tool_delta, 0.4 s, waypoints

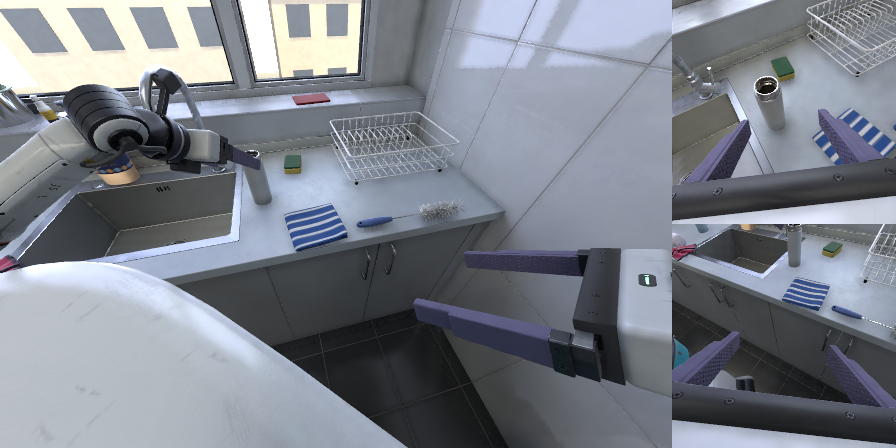R 156 266 151, -58 63 51, 75 18 64, 128. L -243 282 476, 15 66 74, 98 -3 -17, 100. Camera 500, 0 72 70, 100 0 0

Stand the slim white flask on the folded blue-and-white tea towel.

R500500500 L494469641510501497500
